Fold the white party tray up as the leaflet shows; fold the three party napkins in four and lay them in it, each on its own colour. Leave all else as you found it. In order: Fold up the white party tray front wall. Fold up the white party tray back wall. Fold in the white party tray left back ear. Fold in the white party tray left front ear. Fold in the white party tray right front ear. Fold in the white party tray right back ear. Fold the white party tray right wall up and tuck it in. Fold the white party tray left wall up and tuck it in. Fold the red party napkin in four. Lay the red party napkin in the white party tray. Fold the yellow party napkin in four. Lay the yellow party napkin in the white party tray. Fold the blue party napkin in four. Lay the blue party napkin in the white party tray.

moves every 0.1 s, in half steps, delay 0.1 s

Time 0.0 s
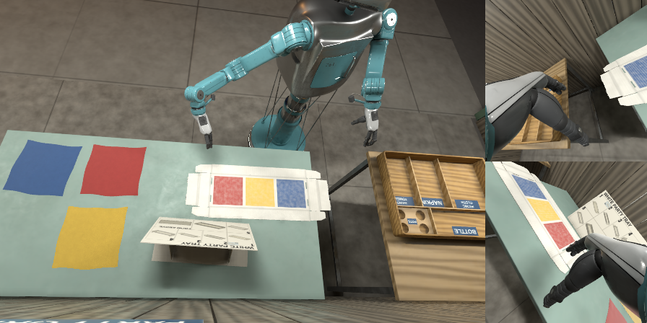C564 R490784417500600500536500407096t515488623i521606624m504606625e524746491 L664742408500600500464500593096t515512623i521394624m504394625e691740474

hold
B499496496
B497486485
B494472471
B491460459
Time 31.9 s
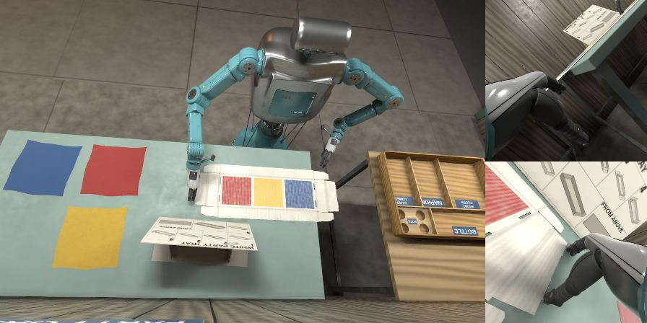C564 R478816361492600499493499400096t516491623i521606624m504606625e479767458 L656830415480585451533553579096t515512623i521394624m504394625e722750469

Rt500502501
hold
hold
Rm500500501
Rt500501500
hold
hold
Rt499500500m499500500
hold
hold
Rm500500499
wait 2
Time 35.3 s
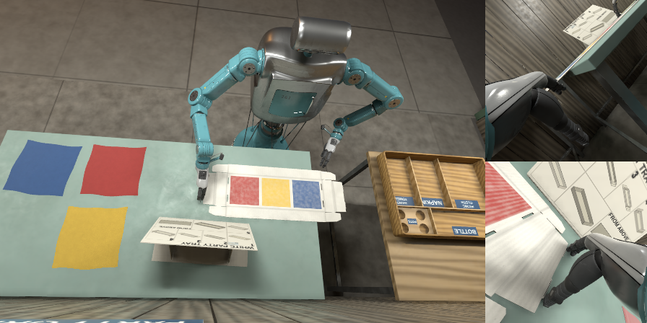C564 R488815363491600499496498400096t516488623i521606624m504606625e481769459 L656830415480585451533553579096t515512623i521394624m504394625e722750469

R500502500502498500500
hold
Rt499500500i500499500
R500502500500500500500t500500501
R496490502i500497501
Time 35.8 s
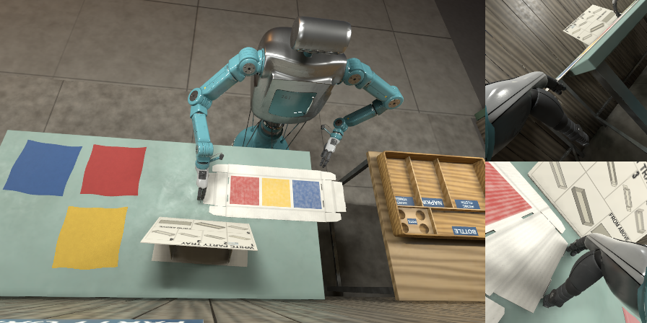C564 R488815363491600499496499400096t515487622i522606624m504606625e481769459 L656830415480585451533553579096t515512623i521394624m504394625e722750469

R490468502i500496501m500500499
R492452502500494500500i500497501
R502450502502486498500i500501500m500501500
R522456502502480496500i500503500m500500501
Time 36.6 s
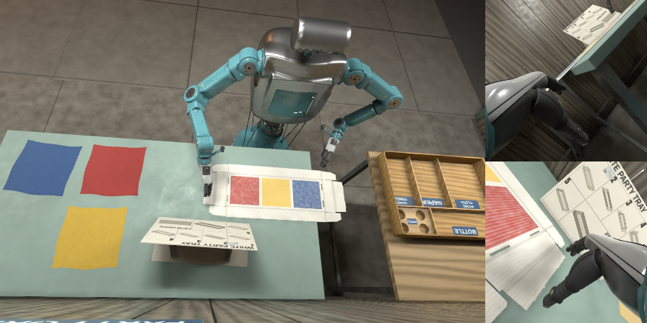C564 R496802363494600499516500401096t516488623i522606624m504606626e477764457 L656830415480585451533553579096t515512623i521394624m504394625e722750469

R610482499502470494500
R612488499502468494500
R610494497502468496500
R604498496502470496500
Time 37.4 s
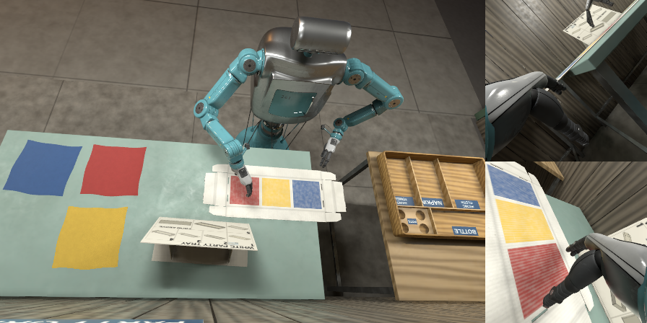C564 R539798362499600499556500417096t516488623i521605624m504606626e490769441 L656830415480585451533553579096t515512623i521394624m504394625e722750469

R598504496498474500500
R598506494498472500500
R598506494498472502500
R596508494498474502500
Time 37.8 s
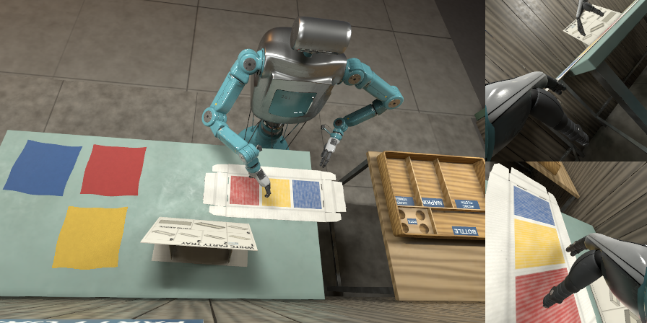C564 R559799361499600498571499430096t516488623i521605624m504606626e500771433 L656830415480585451533553579096t515512623i521394624m504394625e722750469

R592510492498474500500
R584514494498474500500
R578516498498474500500
R570524500498476500500
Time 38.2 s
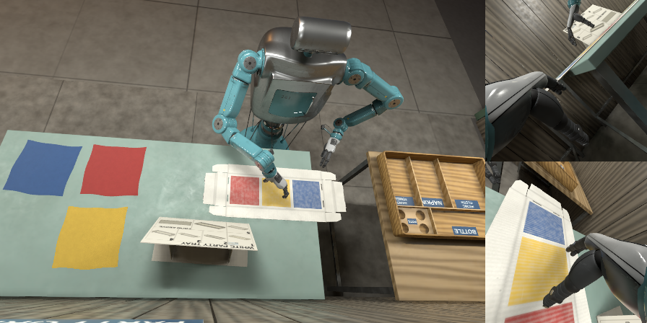C564 R578801360498600497583500445096t516488623i521605624m504606626e513771425 L656830415480585451533553579096t515512623i521394624m504394625e722750469

R562532500498482500500
R548540500498490500500
R534546500
R518536500
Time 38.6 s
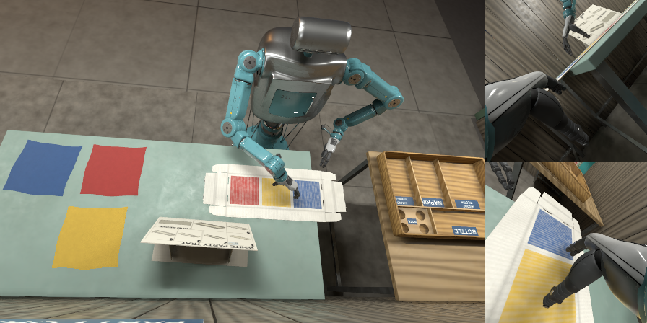C564 R591808359498600495590500456096t516488623i521605624m504606626e522771422 L656830415480585451533553579096t515512623i521394624m504394625e722750469

hold
hold
hold
R500500500
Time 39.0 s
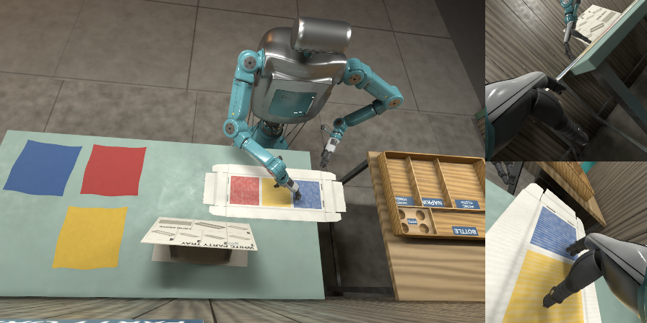C564 R594812359498600495590499456096t516488623i521605624m504606626e525772423 L656830415480585451533553579096t515512623i521394624m504394625e722750469

R500502500 L492504496
L484506490
R500504502500498500500 L474506482498500500500
R500504500 L470506476
R500506500 L470506472496500502500
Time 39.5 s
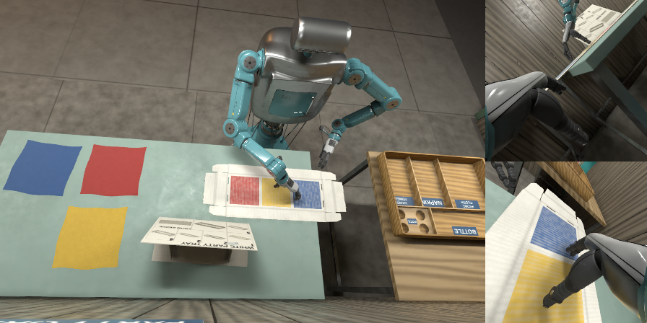C564 R594813360498600495590499457096t516488623i521605624m504606626e525772423 L653831414480585451533553578096t515512623i521394624m504394625e721752469

R500506498 L472504470
R500508500 L476504470
R500508500 L482502468498500500500
R500506500 L486496466
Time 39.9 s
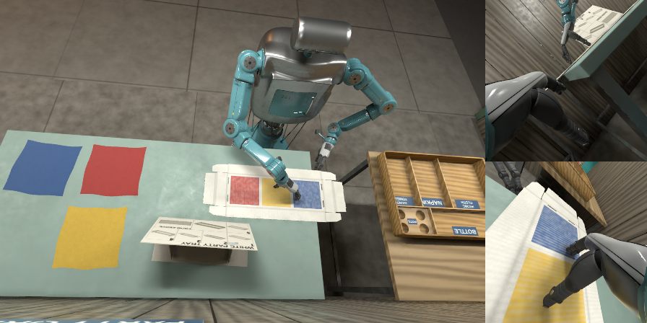C564 R594814359498600495590499457096t516488623i521605624m504606626e525772423 L647832407479584449532555577096t515512623i521394624m504394625e718758466

R500506500 L490492468
R498508500 L492490472
R498508502m500499500 L494492478
Rm501499500 Lm500497499
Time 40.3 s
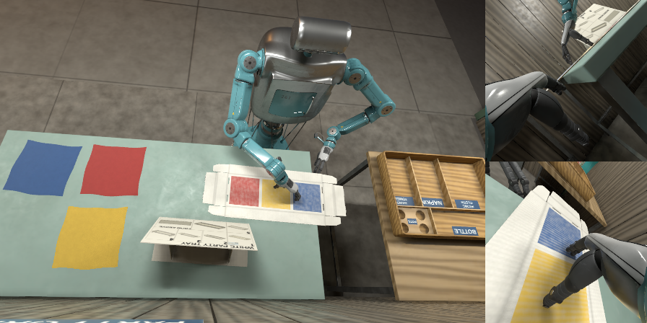C564 R594815359499600494590499457096t515488623i521605624m504607625e525772424 L645831401479583449532555577096t515512623i521394624m504396626e716759464

Rm501498500
L500498498m500495499
hold
Rm502497501 Lm500494499
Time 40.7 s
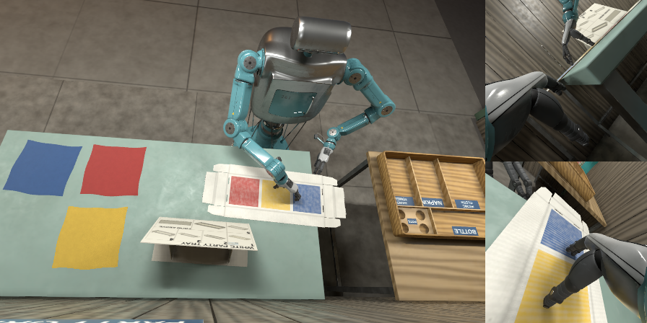C564 R594815359499600494590498457096t515487623i521605624m503608625e525772424 L644830400479583449532555577096t515512623i521394624m504396626e716760463

hold
Rm502496501 L500498500
L500494502m500494498
L500490506
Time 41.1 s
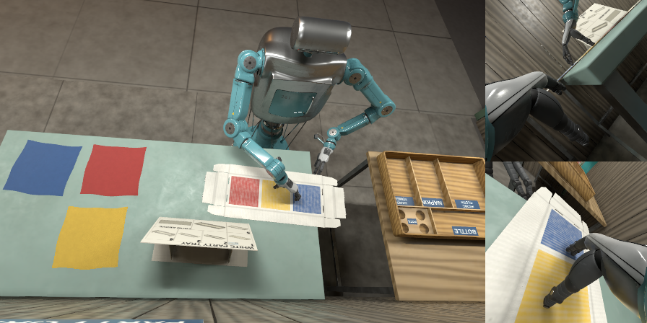C564 R594815359499600494590498457096t515487623i521605624m504608625e525772424 L644830400479583449532555577096t515512623i521394624m504395626e716759463

Rt501501500 L500486506
Rm501496501 L500484506
L500486506
L502486506m500499500
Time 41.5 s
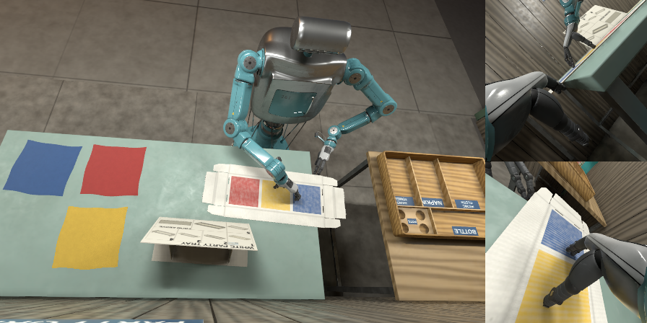C564 R594815359499600494590498457096t515488623i521605624m504607625e525772424 L644827401479583449532556577096t515512623i521394624m504391624e717758464

L500484504m500500501
Rt500501500 L500480500502500500500m500501501
L500480498504500498500
L502480496506500498500m500501500
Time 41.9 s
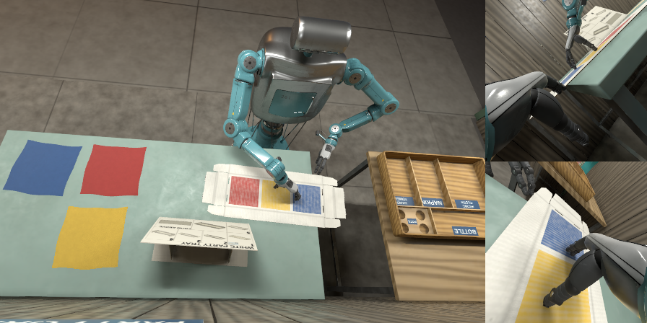C564 R594815359499600494590498457096t515488623i521605624m505606625e525772424 L644824401479584450532554577096t515512623i521394624m504392625e718756464

Rt500501500 L500480494506500498500m500501500
Rt500502500m500497501 L500482494506502498500
L500486496504502498500m500501500
Rt500502501 L500490498
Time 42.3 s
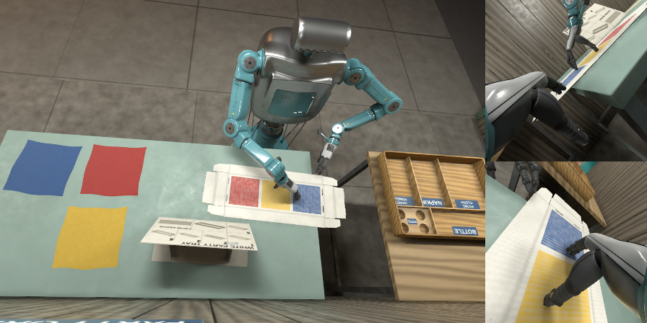C564 R594815359499600494590498457096t515489622i521605624m505606625e525772424 L645820401480586453534551579096t515512623i521394624m504393625e720752464

Rt500503501 L500496498502500500500
hold
hold
Rm500497502
hold
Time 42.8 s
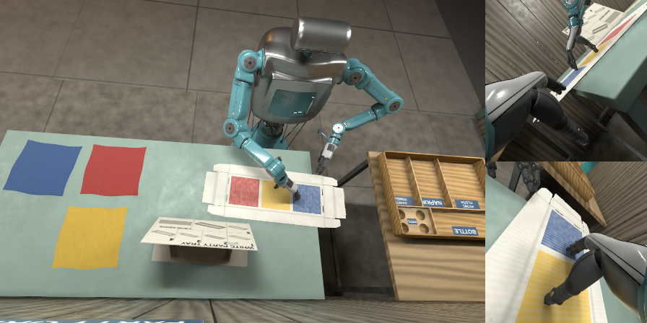C564 R594815359499600494590498457096t515491623i521605624m504606626e525772424 L645819401480587454534550580096t515512623i521394624m504393625e721751463

hold
Rt501501500
Rm500497500
hold
hold
Rm500498500
Rt501501500
hold
Rt501502501
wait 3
Rt501501500
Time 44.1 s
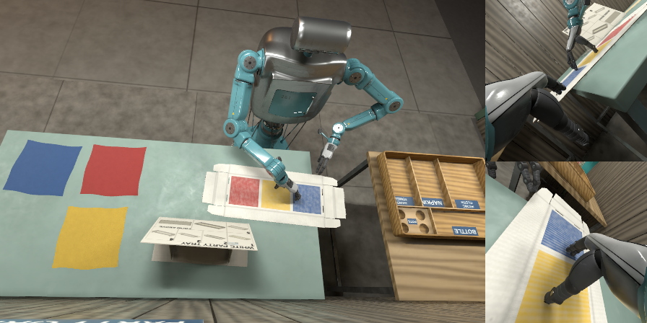C564 R594815359499600494590499457096t516492623i521605624m504606625e525772424 L645819401480587454534550580096t515512623i521394624m504393625e721751463

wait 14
Rm500498501
hold
hold
Rt500501500
hold
hold
Rm500498500
hold
hold
hold
hold
Rm500499501
hold
Rt501502501
hold
hold
Rt501501500
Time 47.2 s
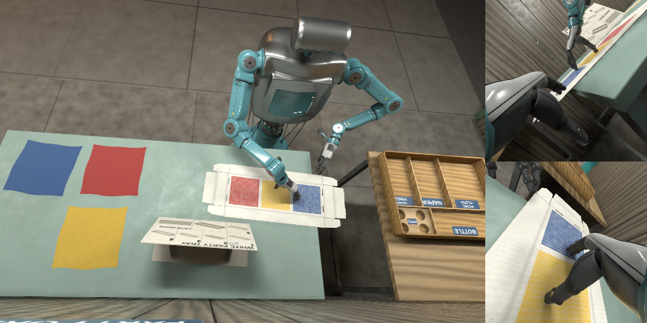C564 R594815359499600494590499457096t516492623i521605624m504606625e525772424 L645819401480587454534550580096t515512623i521394624m504393625e721751463

hold
Rt501500500
Rm500498500
Rt501500500
hold
Rt501501500
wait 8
Rm500499501
hold
hold
hold
hold
hold
hold
hold
R500502500 L504504506496500500500
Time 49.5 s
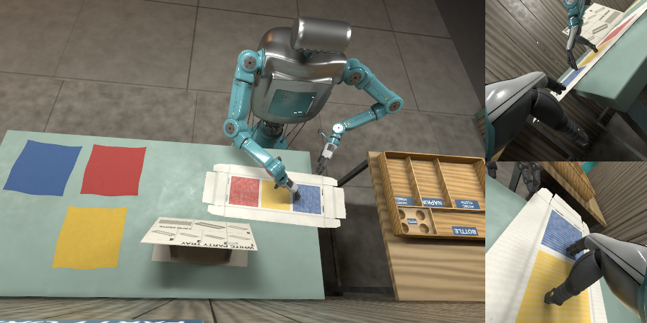C564 R594815359499600494590498457096t516492623i521605624m504606625e525772424 L645819401480587454534550580096t515512623i521394624m504393625e721751463

R502494500 L508508514492500502500
R504484498502502504500t500499501 L512514520490502504500
R506476496502502504500t499497500 L512520524488504506500
R510482496502500504500t499496500m500501500 L510522518484504506500
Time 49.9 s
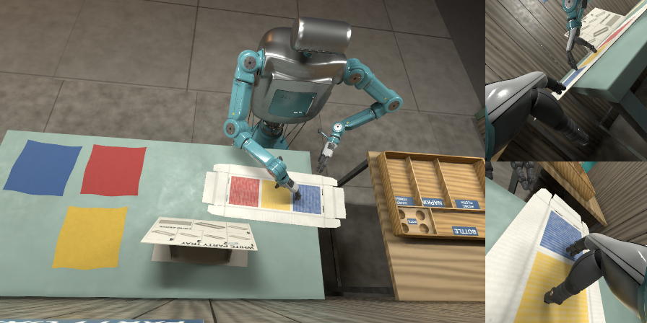C564 R594813359497600495590500456096t516491624i521605624m504605626e525772423 L646821403478584450533555577096t515512623i521394624m504393625e721752465

R512492494 L506522512484504508500
R516498494 L502526504484504508500e486524496
R522498492m500500499 L500532500486502508500
R526500492 L498532496484500506500
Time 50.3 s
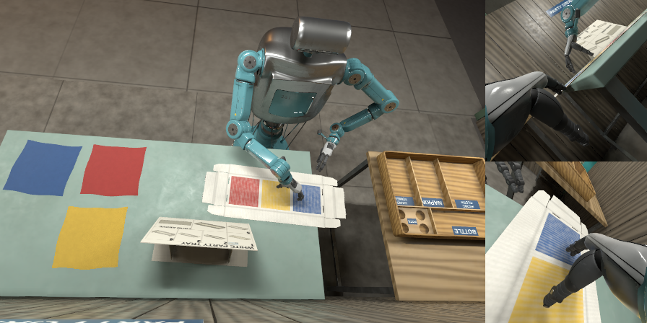C564 R597811358496600496590502457096t515488623i521605624m504606626e528770421 L647826405472576441532565569096t515512623i521394624m504393625e719755467

R530500494 L500534494484500506500
R528500494 L500532492484500506500
R530498494 L500530492486502508500
R528500494 L498522492486502508500
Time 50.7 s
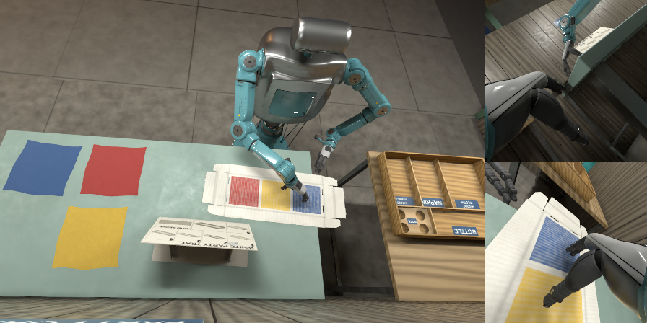C564 R603811357496600496590502457096t515488623i521605624m504606625e533768419 L647832403468567433529574560096t515512623i521394624m504393625e714763466

R528500496 L498514490488500506500
R524500498 L496508486490500504500
R520502498 L494506480490500504500
R516510498 L492506472490500504500
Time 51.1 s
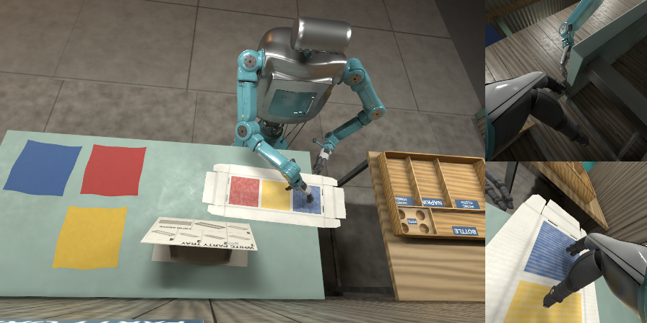C564 R609811356496600496590502457096t515488623i521605624m504606625e538767418 L646835401465559428526580553096t515512623i521394624m504393625e709768465

R512516500e508496498 L492504468490500504500
R508522502e500496498 L494504464492500504500
R502524500e498498498 L494502462492500504500
R502522500 L494502466494498504500
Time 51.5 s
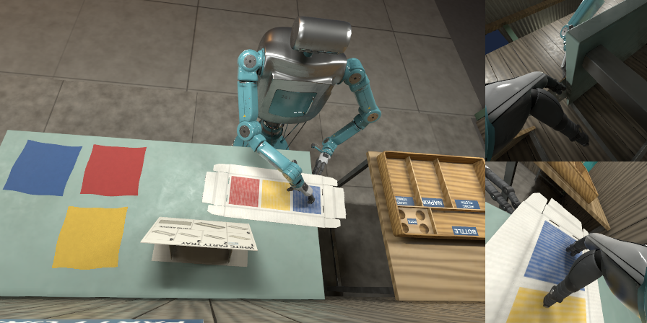C564 R611814356496600496590502457096t515488623i521605624m504606625e540766417 L644835394463553424523585548096t515512623i521394624m504394625e705772462

R500520500 L494500474496498502500
Rm501500501 L496500484498500500500
R496518504 Lm500496499
Rm502500502 L500498496500500500500
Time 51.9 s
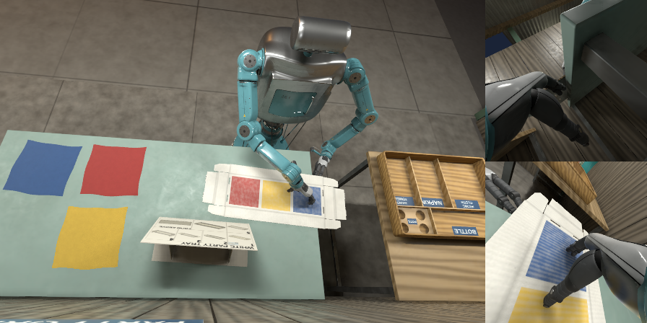C564 R612815355498600494590499456096t515488623i521605624m503606624e540766417 L643836390462550422522587545096t515512623i521394624m504397626e701775459

L500498496m500495499
Rt500499500m502500502
Lm499494498
L500496496m499494498
Rm503500501 L498492494m499494498
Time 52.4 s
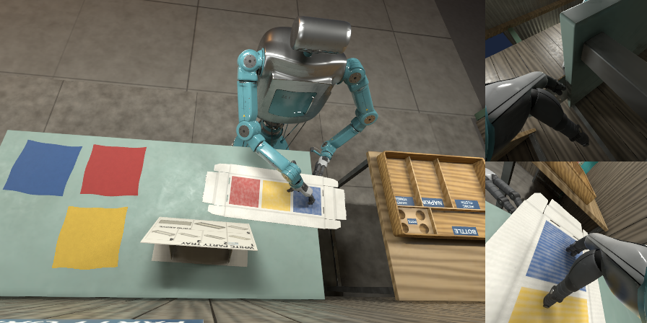C564 R611815355499600494590498456096t515488623i521605624m503606625e540766418 L643836390462550422522587545096t515512623i521394624m504396626e701775459

L500488494m500494499
L500484494m500493499
L500482496m500493498
L498478496
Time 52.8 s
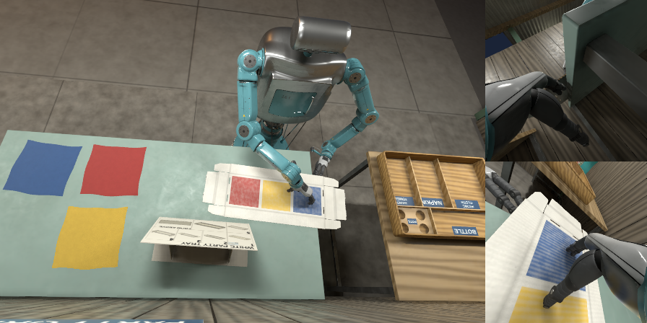C564 R611815355499600494590498456096t515487623i521605624m504607625e540766418 L643834390462550422522587545096t515512623i521394624m504395626e702774459

Rt500501500 L500478498504500498500m500493498
L500476502m501491498
Rm503500501 L500476502506500496500
Rt501502501 L500474502508500496500m501490497
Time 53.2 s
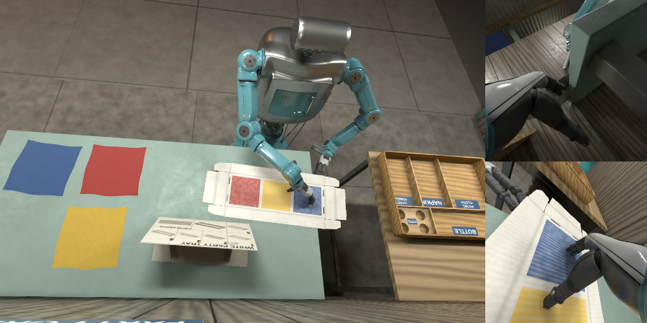C564 R612814355498600494590499456096t515486622i521605624m504606625e540766417 L643831390463552423522585547096t515512623i521394624m504397626e705771460

Rt500503501m503501501 L500472500508500496500m501489497
Rt501503501 L500472500510500494500m501488496
Rt502504501 L502474500508502494500m501486496
Rt502505502 L500476500506502496500m501485496
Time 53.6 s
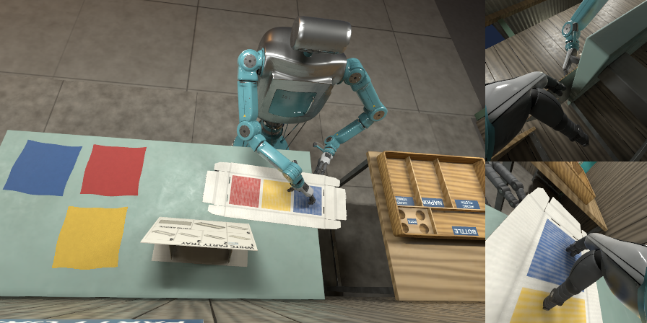C564 R612813355498600494590499456096t514485622i521605624m504605625e540765417 L644827391465559427525581553096t515512623i521394624m504399626e710767461

Rt503506502 L500480496m500483495
Rm504502501
Rt503507502i500501500m504503501 Lm500482495
L498492494m500481494
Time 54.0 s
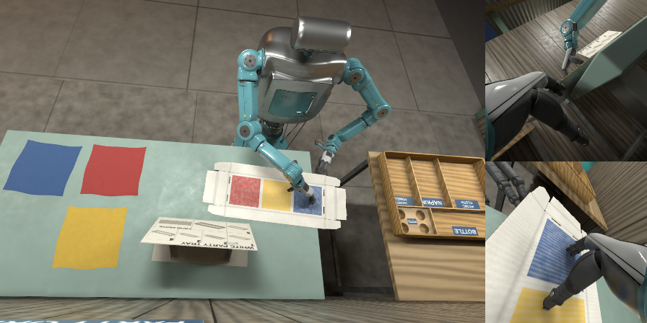C564 R612813355497600494590500456096t515485622i521605624m504606626e541765417 L644825392466562430526578556096t515512623i521394624m504399626e712764462

Rt503508503 Lm500480494
hold
Ri500501500m503503500 Lm501481494
Rt502508502 Lm501481493
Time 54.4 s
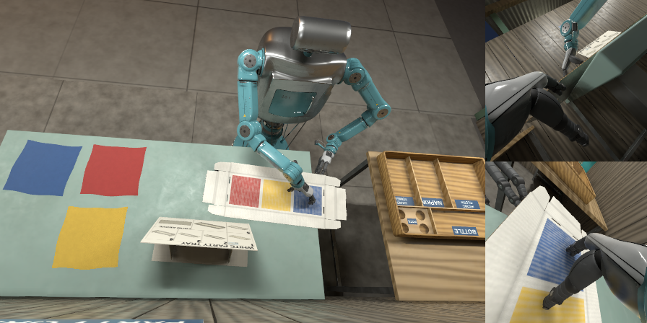C564 R612813355497600494590500456096t515486622i521605624m504606626e540765417 L644825392466562430526578556096t515512623i521394624m504396626e712764462

hold
R496536508t502509502 L500492494500500498500m501481493
R496538508 L500494492502500498500
R494540508 L498494488504500496500
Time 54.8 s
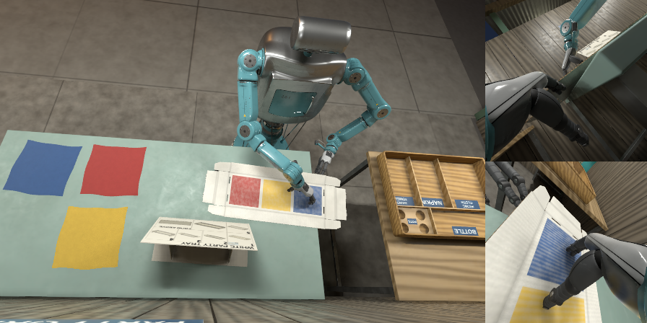C564 R612813355497600494590500456096t515486622i521606624m504606625e541765417 L644825392466563430527578557096t515512623i521394624m504393625e713764462

R494542508t503510503 L498494486504500496500
R496542508m503502500 L496494486506500494500m501484495
R496544508e502500502 L496494488508502494500m501485495
R498542508t503509502m504500501e500498498 L496492488510502494500m502486495
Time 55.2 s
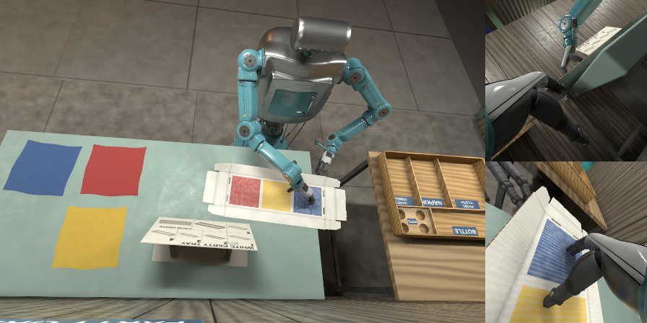C564 R611814354498600493590499456096t515488623i521606624m504608625e540766417 L644826391468567433528575561096t515512623i521394624m503391625e713763462

R496540510t503510502e502498498 L496490488510502494500m502487495
R498538510e506500500 L496488490512502492500m503488496
Rt502509502m504499502 L498484492514502490500
Rt502507501m504498502 L498482492516502490500m503489496
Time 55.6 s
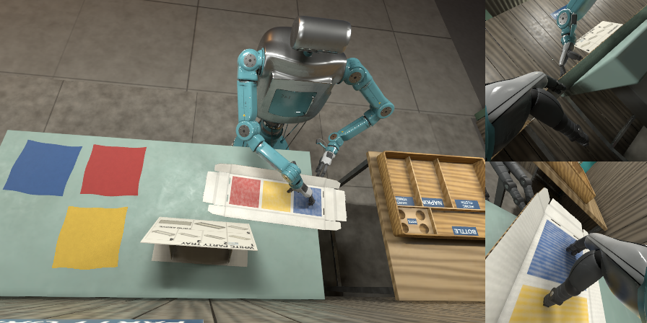C564 R611815354498600493590498456096t515488623i521606624m503609624e539764416 L644825391470573438531568566096t515512623i521394624m503391625e715760461

Rt502505500 L498480492518502490500
Rt502504500m504497502 L498480492518502490500m502490496
Rm505496502 L498480492518502490500
Rt502505501m505495503 L498482490518502490500m502490497
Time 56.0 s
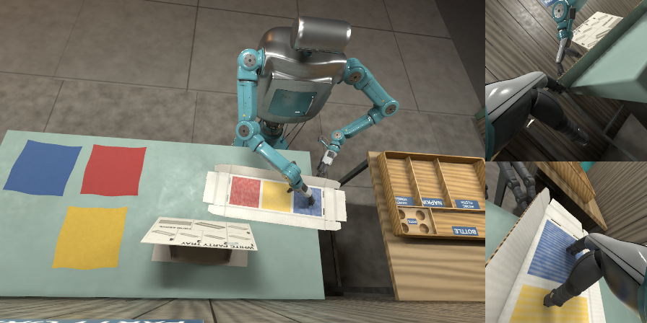C564 R611815354498600493590499456096t515488622i521606624m503609624e539764416 L644822392475582448535558574096t515512623i521394624m504392625e718756461

L498482490518502490500
Rm505495503 L498482488516502490500m501490497
L496484490518502490500
Rm505494502 L496484490518502492500m500490497
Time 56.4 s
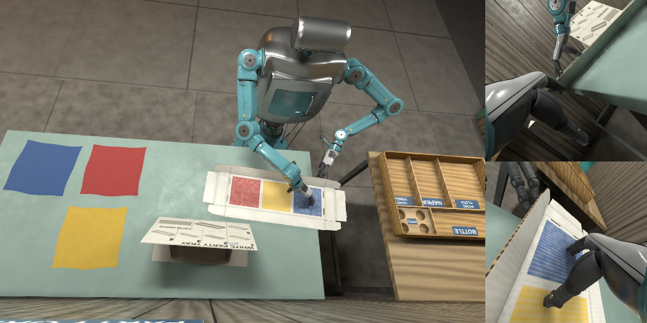C564 R611815354499600493590498456096t515488622i521606624m504608625e539764416 L645819392480589458538546580096t515512623i521394624m505393625e720751459

L496484490518502492500
L496488490516502492500
Rm505493502 L496492492512502494500
Lm500490497
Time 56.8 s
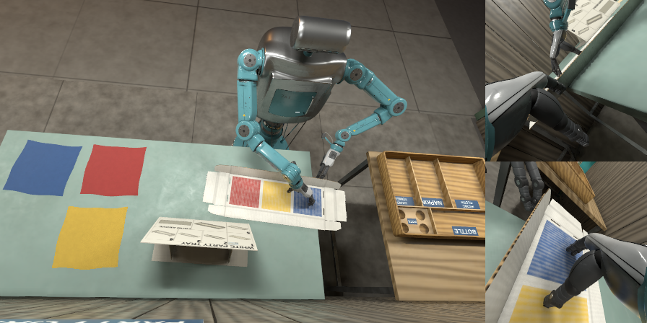C564 R611815354499600493590498455096t515487622i521606624m504608625e539764416 L644817392485594469540534585096t515512623i521394624m505394626e720748455

L498498492504502498500
Rm505492503
hold
Rm506492503
